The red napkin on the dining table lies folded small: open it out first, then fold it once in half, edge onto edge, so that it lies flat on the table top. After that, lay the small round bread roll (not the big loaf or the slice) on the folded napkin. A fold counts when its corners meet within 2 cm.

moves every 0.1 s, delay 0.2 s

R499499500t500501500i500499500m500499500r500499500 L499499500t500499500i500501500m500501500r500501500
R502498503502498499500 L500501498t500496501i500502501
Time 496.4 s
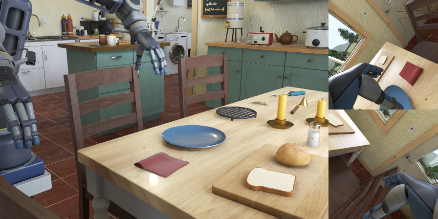C516 R432549390500600500568500426080t513490603i518589604m503590605r489590602e339470422 L486537502500600500432500573081t513510603i518411604m503411605r489410602e404473481

R507497507504495498500t500502501i500498501m500497500r500498500 L502505495500499500500t500489503i500507502m500505500r500504500
R511496510506493498500m500498500r500498500 L504508491500498500500t500499501i500502501m500503500r500503500
R514496513508491497500t500502501i500498501r500499500 L505510488500498500500t500501500i500501500m500501500r500501500
R516496516510489496500t500502501i500497501m500498500r500498500 L505512486500498499500t500499500i499500500m500501500r500503500
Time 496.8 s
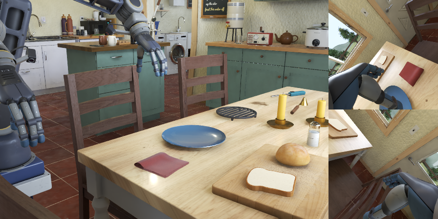C516 R434549392501600504571502430080t513491604i518588605m503588605r490588602e339470421 L487539500500600500431500573077t513504605i518415606m503414605r490413602e404473481

R519495517511488495500t500503500i500499500m500499500r500499500 L506515485500497499500t500489502i500505501m500503500r500506500
R520495517512487495500t500504501m500499500r500496500 L507516484500497500500t500497500i500504500m500505500r500505500
R520495517512487495500t500515502i500494501m500496500r500495500 L507516484499497500500t500499499m500505500r500504500
R521496518512487495500t500503500i500500499m500495500 L506517483499497499500i500501499m500505500r500503500
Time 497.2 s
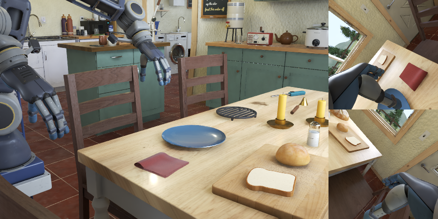C516 R442547399505598520582507444078t513495604i518584606m503586605r490586602e342470420 L490545494500600500429500570070t513500606i517418606m503416605r490418602e405473479

R521496519512487495500t500501499i500502499m500495500r500497500 L507518483500497499500t500499499i500503499m500505500r500504500
R522497520512487495500i500505498m500496500r500497500 L507519483500497500500t500497500i500504500m500505500r500504500
R522497520512487495500t500501499i500503498m500496500r500497500 L507520483500498500500t500499500i500501500m500501500r500505500
R523498521512487495500t500503500m500499500 L507521483500497500500t500489501i500505501m500503500r500504500
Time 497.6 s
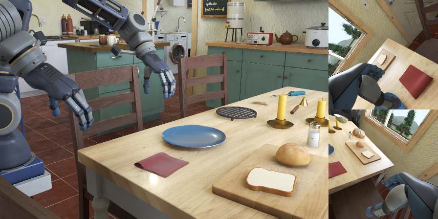C516 R452545407507592538592509462067t513500605i517579607m503581605r490581602e350472417 L493553486501600500425501567065t513500605i517422605m504422605r490422602e407474478

R524499522511487495500t500514500i500499500m500496500r500498500 L508524482500497500500t500496500i500505500m500505500r500504500
R526500523511487495500t500503500i500497498m500496500r500496500 L508527481500497499500i500503500r500504500
R527501524512487495500t500501500m500495500r500496500 L509531480500497499500t500500499i500502499m500505500r500504500
R528504525512488496500r500496500 L509535479t500498500i500504500m500505500r500504500
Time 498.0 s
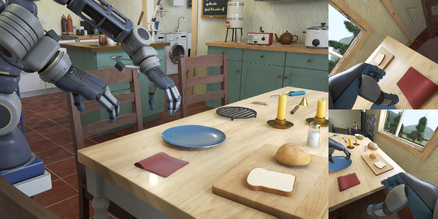C516 R463545417504584555598507483056t513508605i517576608m503577605r490578602e360475412 L497564478500600500423501563054t513493605i517427606m504427605r490427602e411475478

R529506526511489496500t500504500i500507499r500498500 L509540479499498500500t500496500i500505500m500505500r500504500
R527508525508491497500t500511499i500502501m500497500r500498500 L508539481499498500500t500496500i500505500m500503500
R522509521505494498500t500502500i500497500m500499500 L506536485500498499500t500496500
R516508516503497498500t500507500i500489500m500496500 L504529489t500495500i500503500m500502500
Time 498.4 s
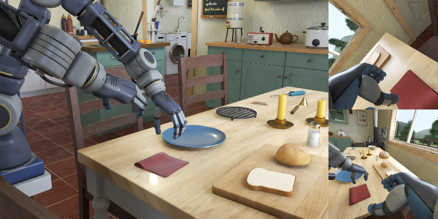C516 R476547428497573568600502502055t513508605i517579606m503573605r490574602e375482405 L501581469501600499420501560047t513491605i517432605m504433605r490432602e421479479

R511507511t500494500i500495499m500501500 L502523493t500489498i500506499m500504499
R506505507m500501500 L501514496500500500500t500499500i501500500m500499500
R502501503500500500500 Li500498500m500498500
hold
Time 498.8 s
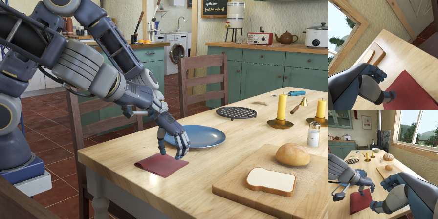C516 R483550434496571570600500506047t513511605i517571605m504571605r490573602e384488403 L503593464501600499420501559034t513483604i517437605m504436605r490433602e430485483

hold
Lt500501500
Lt500501500
hold
R498498500
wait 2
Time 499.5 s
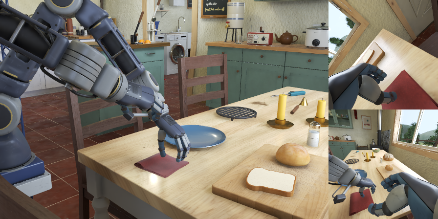C516 R483551435496571570600500506052t513507604i517572605m504572605r490573602e385489403 L503593464501600499420501559041t513487605i517434605m504433605r490433602e431485483

hold
L498500501
L497501501
L497503501
L498504501
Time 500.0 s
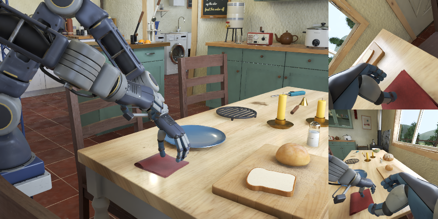C516 R483550435496571570600500506052t513507604i517572605m504572605r490573602e384488403 L503594464501600499420501560041t513488605i517434605m504433605r490433602e431485484

L498504501
L497503500
L498503500
L499503501
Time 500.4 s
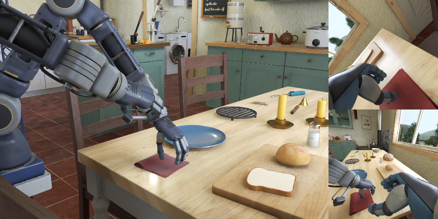C516 R483550435496571570600500506052t513507604i517572605m504572605r490573602e384488403 L502596464501600499420501559041t513488605i517434605m504433605r490433602e432486485

L499503501
L499502500
L499502500
L499502500
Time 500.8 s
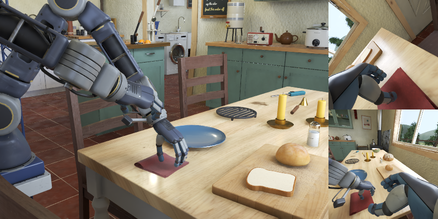C516 R483550435496571570600500506052t513507604i517572605m504572605r490573602e385488403 L502598464501600499420501559041t513488605i517434605m504433605r490433602e433487486

L499502500
L499502500
L499503500
L499503501
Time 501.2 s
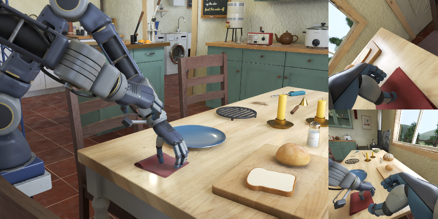C516 R483550435496571570600500506052t513507604i517572605m504572605r490573602e384488403 L502599464501600499420501559041t513488605i517434605m504433605r490433602e433488487

L499502501500499500500
L499502500
L499503500
L499503500
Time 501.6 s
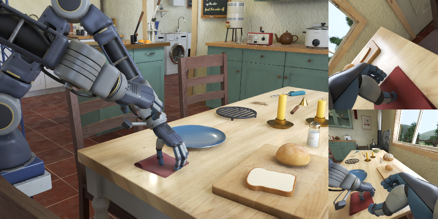C516 R483550435496571570600500506052t513507604i517572605m504572605r490573602e384488403 L502600464501600499419501559041t513488605i517434605m504433605r490433602e434489487

L499499500
hold
hold
hold
